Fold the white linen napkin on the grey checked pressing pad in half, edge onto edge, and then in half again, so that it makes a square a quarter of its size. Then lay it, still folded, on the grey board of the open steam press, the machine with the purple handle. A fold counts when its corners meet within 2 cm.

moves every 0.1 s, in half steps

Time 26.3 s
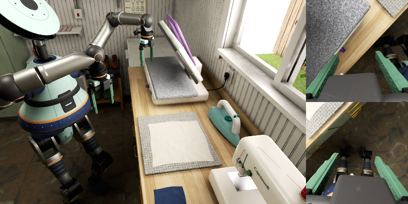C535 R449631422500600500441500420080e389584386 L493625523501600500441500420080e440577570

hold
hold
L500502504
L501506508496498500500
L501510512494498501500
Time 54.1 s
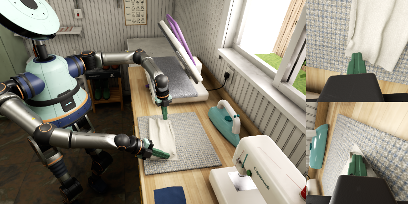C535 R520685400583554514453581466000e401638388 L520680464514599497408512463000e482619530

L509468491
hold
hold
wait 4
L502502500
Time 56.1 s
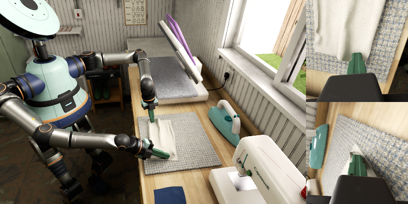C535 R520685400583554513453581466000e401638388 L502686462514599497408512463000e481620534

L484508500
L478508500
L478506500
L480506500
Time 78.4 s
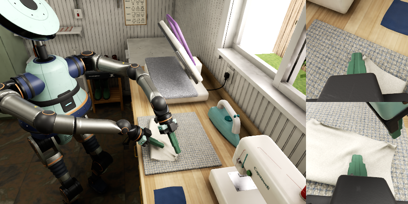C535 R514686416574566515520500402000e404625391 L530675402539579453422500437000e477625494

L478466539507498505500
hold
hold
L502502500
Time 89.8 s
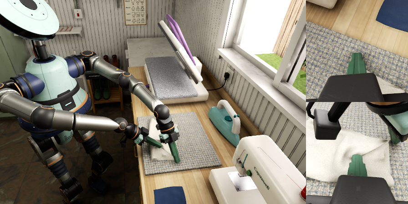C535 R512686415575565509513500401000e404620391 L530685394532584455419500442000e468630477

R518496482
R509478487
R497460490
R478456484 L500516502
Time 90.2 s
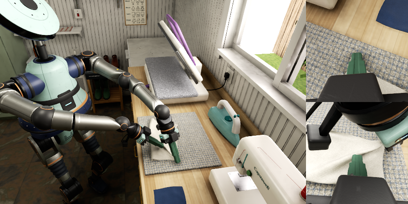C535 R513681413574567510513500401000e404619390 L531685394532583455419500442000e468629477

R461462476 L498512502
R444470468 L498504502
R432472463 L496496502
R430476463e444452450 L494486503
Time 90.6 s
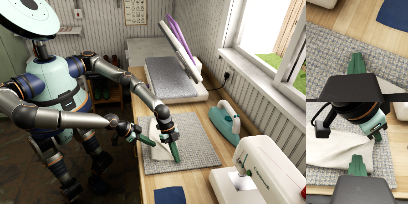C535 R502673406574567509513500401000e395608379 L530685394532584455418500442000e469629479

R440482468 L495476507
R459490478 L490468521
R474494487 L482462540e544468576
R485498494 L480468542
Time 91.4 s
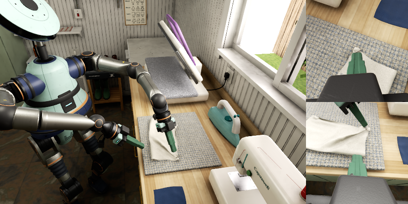C535 R492670401574567510513500401000e386602372 L527676402532584455418500442000e478623494

hold
hold
L498500500
hold
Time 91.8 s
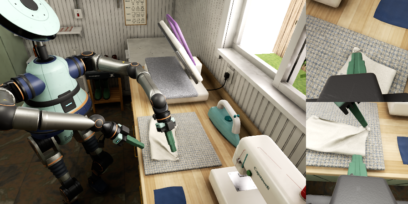C535 R492670401574567510513500401000e386602372 L526676402531584455418500442000e478623494

L500500500
hold
hold
R510502501 L494488523
R518502502 L489476547
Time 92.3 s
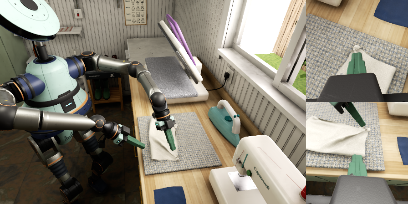C535 R493670401574567510513500401000e386603372 L526674405532584455419500442000e478622496

R523500506 L489474562
R525500505 L485484564502500502500
R528504503500502500500 L483492568504498504500
R532506503500504500500 L482500574507496507500
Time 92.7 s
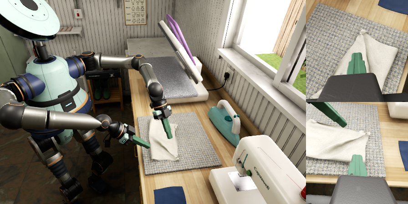C535 R499671401574567509512500401000e390604375 L522671419531585457419500441000e482620511

R537508504500508498500 L481506587513492513500
R541510504500512498500 L480508591520488518500
R541514504500512498500 L478510591522486520500e500484536
R541516504500514496500 L476512591524484522500e498484534
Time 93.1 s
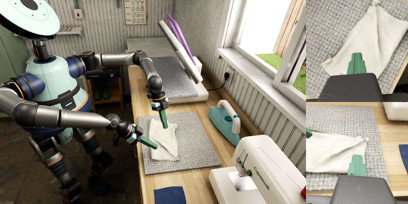C535 R507673402575566503504500400000e397608382 L518673439524593472425499434000e482618523

R537518504500514496500 L479514585522484522500e499490524
R534518502500512498500 L482516572520486518500
R528518501500508498500 L486516556518490514500
R520518502500506498500 L488518541513494511500
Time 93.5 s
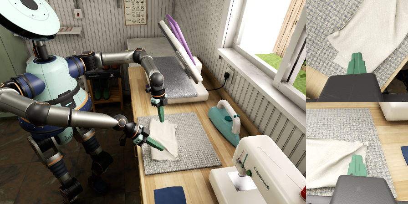C535 R514677403576565497496500400000e402613388 L515676453514598486431500427000e482616528

R512520501 L493520525
R510522501 L496522515
R508524499 L497526508
R506526499 L499530506
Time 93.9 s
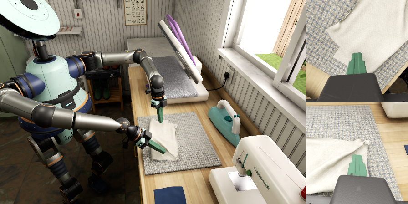C535 R516682403576564497495500400000e405617391 L514681456513598488432500427000e482618530

R502528502 L498534504
R502526500 L500532502
R502518500 L500520502
hold
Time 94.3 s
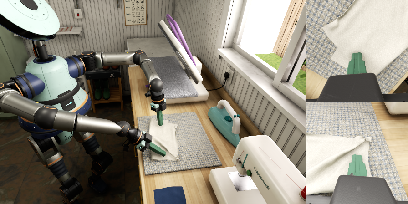C535 R516685403577564496495500400000e405620392 L513686457513598488432500427000e482621531

hold
R500506500 L498504500
R502504500 L494504501
L490504501500498502500
R504504502 L488504503500496502500
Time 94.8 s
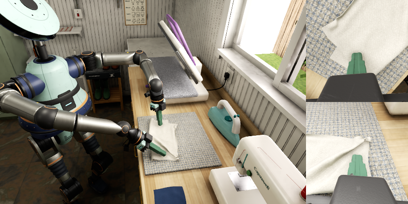C535 R516685403577564496495500400000e405621393 L513686457513598488432500426000e482621531

R504504502 L486504503500494500500
R506504503 L484504504502492500500
R506504503 L482504504502488502500
R508504503 L480504504500484502500
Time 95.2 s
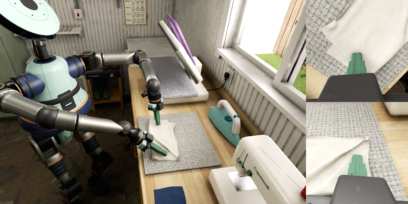C535 R517685403577564496495500400000e406621394 L510686457514598489437500422000e482620532

R508504503 L478504504500480500500
R508504503 L476504505500478500500
R508504503 L472504505500476502500e498492504
R508504503 L472504505500476502500
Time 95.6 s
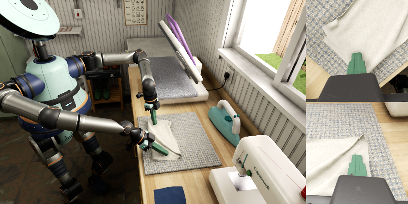C535 R519685404577564496495500400000e407623396 L505686458516598491450500413000e481620534

R506504503 L482504504502484502500
hold
hold
hold
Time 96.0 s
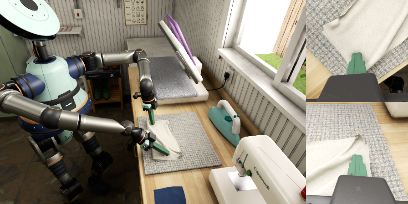C535 R520685404577564496495500400000e407624397 L503686459516598492457500410000e481619533

R495500507 L498504500
R491494511
R485476510
R480458504 L498504500500500500500
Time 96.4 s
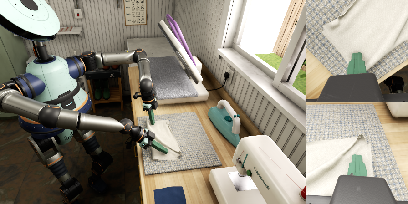C535 R518683406577564496495500400000e407620395 L503686459516598492457500410000e481619533

R472456505
R463464510500498502500
R451470513500496502500
R441472516500494502500
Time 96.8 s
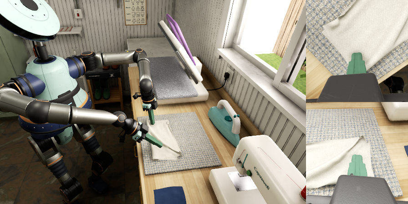C535 R510675408576564497496500400000e402610388 L503686459516598492457500410000e481619533

R430478520500492504500e464450464
R420482525501492506500
R406486528501490506500
R404492528501490506500
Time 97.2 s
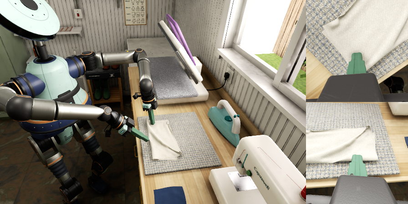C535 R494670413575567502502500400000e393600380 L503686459516598492457500410000e481619533

R438496519500492504500
hold
hold
hold
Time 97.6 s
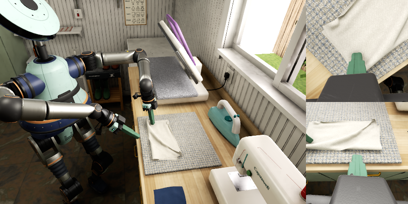C535 R486670415573568504506500400000e389598376 L503686459516598492457500410000e481619533

R500502500
hold
L496504502
L490504503
L488504505
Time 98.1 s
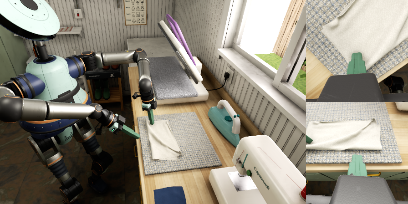C535 R486670415573568505506500400000e389598376 L502686459516598492457500410000e481619534

L490504503
L494500503
L496496502
L502484500
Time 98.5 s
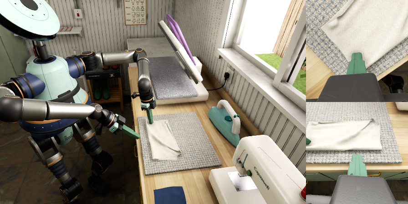C535 R486670415573568505506500400000e389598376 L501685460516598493457500410000e481619534

L507468493
L513458489
L520456484
L527464475500502500500
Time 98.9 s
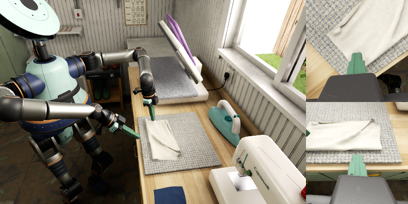C535 R486670415573568505506500400000e389598376 L504677457516598492456500410000e481616532

L533476466498506496500
L537484452495510492500
L542488439493516489500
L544490427491520487500
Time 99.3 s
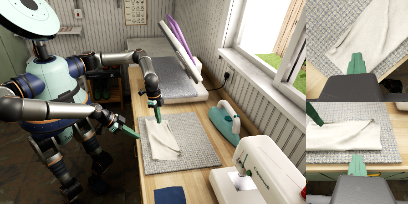C535 R486670415573568504506500400000e389598376 L512673446520597487448499414000e482616524

L546492421490522485500e500498446
L546494421490522485500e498498444
L544496423490520485500e496502444
L541500429491518487500
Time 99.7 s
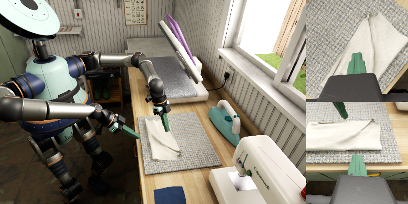C535 R486670415573568504506500400000e389598376 L521672429527594477436500423000e482616511

L535502434491516487500
L532506438491514489500
L530510440491512491500
L530514440491512491500
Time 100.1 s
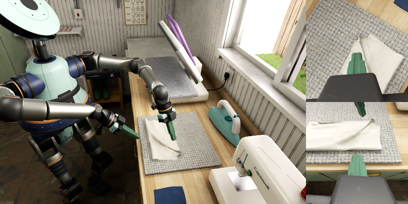C535 R486670415573568504506500400000e389598376 L528673415530590468428500430000e480619500

L526518441491512491500
L520514458493508495500
L510508481
L504500496498500498500
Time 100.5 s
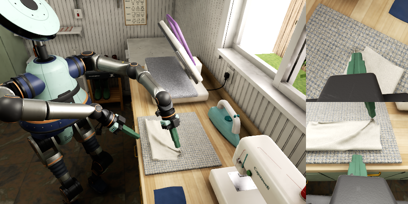C535 R486670415573568505506500400000e389598376 L531676408531588464425500434000e477622492

hold
hold
L497508510500504500500
L496516523500506500500
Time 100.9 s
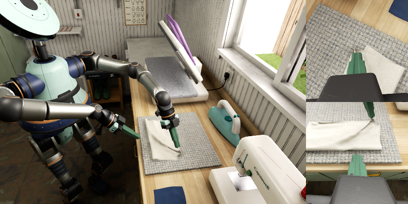C535 R486670415573568505506500400000e389598376 L531677410531587463424500435000e478623493

L498522522500504500500
L499524512500504500500
L502526498
L505524489
